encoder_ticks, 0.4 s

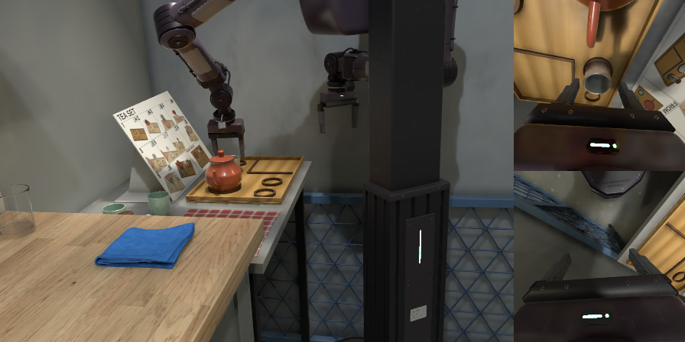R joints -4 1 -14 99 1 -95 14, 422 -138 131, 0 0 -100, 0 100 0, 110. L joints 56 41 -92 74 -44 -18 86, 523 214 71, 21 -11 -97, 48 88 1, 74. Torso joints 930. Base. Camera -1028 701 515, 89 -33 -30, -37 -93 -7
2002,2061,1887,3177,2054,967,2203,110,2682,2509,997,2889,1553,1847,3023,74,930,0,0,2048

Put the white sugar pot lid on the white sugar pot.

2002,2061,1887,3177,2054,967,2204,110,2725,2650,997,2987,1496,1902,2915,66,930,0,0,2048
